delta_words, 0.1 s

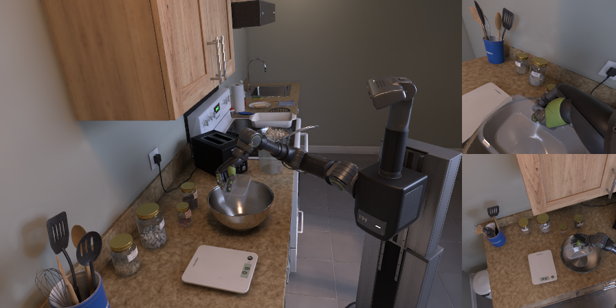R -60 583 975, 3 88 -47, -99 9 9, 0, tips 16 44 112, 25 59 112, 7 57 114, -11 55 111, -27 53 98. Camera 756, -3 41 91, 100 7 0

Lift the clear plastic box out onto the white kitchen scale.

R left 15 up 24 near 38 tipaway 0 open 1t504522490i498490496m499492497r500496498l499504500
